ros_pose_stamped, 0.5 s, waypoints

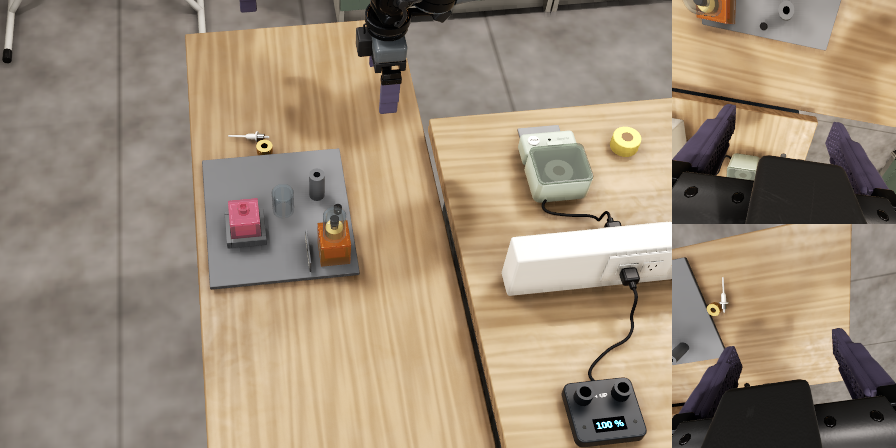R 460 18 259, 0 0 -100, 0 -100 0, 94. L 257 296 277, 0 0 -100, 0 -100 0, 94. Base. Camera 495 1389 1474, -9 -56 -82, -99 13 1
right_pose: {position: {x: 0.4603, y: 0.0183, z: 0.2593}, orientation: {x: -1.000, y: 0.000, z: 0.001, w: 0.000}}
right_gripper: {position: 0.0940}
left_pose: {position: {x: 0.2571, y: 0.2956, z: 0.2770}, orientation: {x: -1.000, y: 0.000, z: 0.001, w: 0.001}}
left_gripper: {position: 0.0940}
base: {forward: 0.0000, left: 0.0000, turn_left: 0.000}

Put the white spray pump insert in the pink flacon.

right_pose: {position: {x: 0.4630, y: 0.0165, z: 0.2604}, orientation: {x: -1.000, y: 0.000, z: 0.000, w: 0.000}}
left_pose: {position: {x: 0.2595, y: 0.2939, z: 0.2772}, orientation: {x: -1.000, y: 0.000, z: 0.000, w: 0.000}}
base: {forward: 0.0886, left: -0.0688, turn_left: 0.058}
